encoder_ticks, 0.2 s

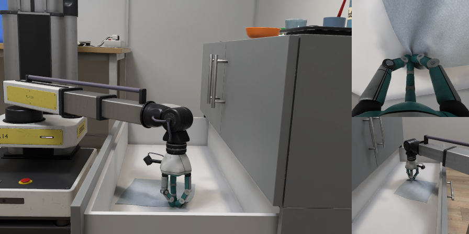R joints -52 158 155 -2 -88 -74, 528 592 323, 5 0 -100, -58 81 -3, 0, tips 0 -6 147, 7 5 147, -7 4 146. Torso joints 89. Camera 1516 519 765, -98 7 -19, 6 100 4
1459,158,155,2024,1046,1210,0,0,-6,147,7,5,147,-7,4,146,89

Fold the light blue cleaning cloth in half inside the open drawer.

1435,146,143,1954,1107,1240,32,0,21,130,-22,-13,121,23,-12,122,88
